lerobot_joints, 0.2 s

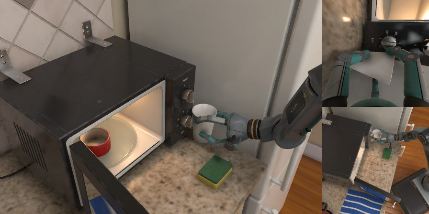R joints 88 35 122 97 71 -149, 274 -542 74, 79 -52 -31, -5 -56 83, 80, tips 0 -23 147, 31 18 146, -74 43 145. Torso joints 504. Camera 476 200 694, -7 -81 -58, -100 9 0
{"j1.pos": 87.9, "j2.pos": 35.2, "j3.pos": 122.4, "j4.pos": 97.2, "j5.pos": 70.7, "j6.pos": -148.8, "grip.pos": 57, "thumb_x.pos": 0.0, "thumb_y.pos": -23.0, "thumb_z.pos": 146.6, "index_x.pos": 31.2, "index_y.pos": 18.0, "index_z.pos": 146.4, "middle_x.pos": -74.3, "middle_y.pos": 42.7, "middle_z.pos": 145.1, "t1.pos": 504.2}

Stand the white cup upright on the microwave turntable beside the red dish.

{"j1.pos": 87.8, "j2.pos": 35.4, "j3.pos": 122.0, "j4.pos": 97.3, "j5.pos": 70.5, "j6.pos": -148.6, "grip.pos": 57, "thumb_x.pos": 0.0, "thumb_y.pos": -23.8, "thumb_z.pos": 147.4, "index_x.pos": 32.1, "index_y.pos": 18.5, "index_z.pos": 147.1, "middle_x.pos": -74.1, "middle_y.pos": 42.8, "middle_z.pos": 144.9, "t1.pos": 504.2}
